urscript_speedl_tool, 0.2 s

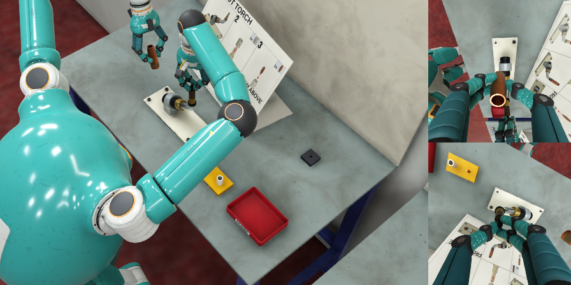R -36 1215 1078, 0 100 0, -91 0 40, 0, tips 0 -9 145, 12 9 147, -12 0 144. L -158 1207 1189, 14 97 -21, 82 0 57, 14, tips 0 17 145, 12 -12 146, -12 -16 146. Base. Camera 2233, 2 81 58, 100 -2 0

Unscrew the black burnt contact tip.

speedl(in_tool([0.003, 0.010, -0.004, 0.00, 0.00, -1.49]), a=5) # right
rq_move(255) # right
set_thumb([0.000, 0.000, 0.000]) # right
set_index([0.000, 0.000, 0.000]) # right
set_middle([0.000, 0.000, 0.000]) # right
speedl(in_tool([0.000, 0.000, 0.000, 0.00, 0.00, 0.00]), a=5) # left
rq_move(255) # left
set_thumb([0.000, 0.000, 0.000]) # left
set_index([0.000, 0.000, 0.000]) # left
set_middle([0.000, 0.000, 0.000]) # left
set_base([0.000, 0.000, 0.00])
